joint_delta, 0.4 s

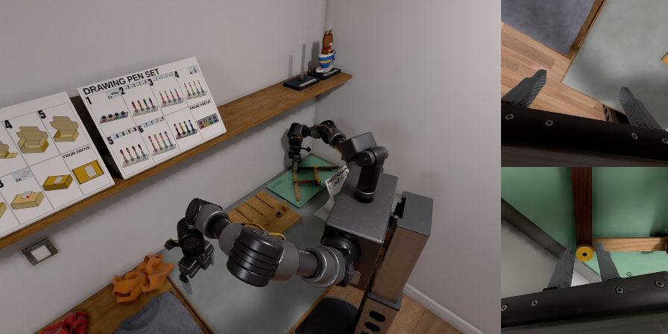R joints 94 51 -127 49 -65 23 53, 544 -627 64, 0 0 -100, -64 77 0, 33. L joints -21 139 21 107 -65 39 135, 447 448 360, 0 0 -100, 0 -100 0, 110. Torso joints 717. Base. Camera 7 826 1201, 42 -69 -59, -87 -49 -4

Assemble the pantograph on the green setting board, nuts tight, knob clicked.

R499498493499507505029500 L499499500501501498501500 T501 B500500500
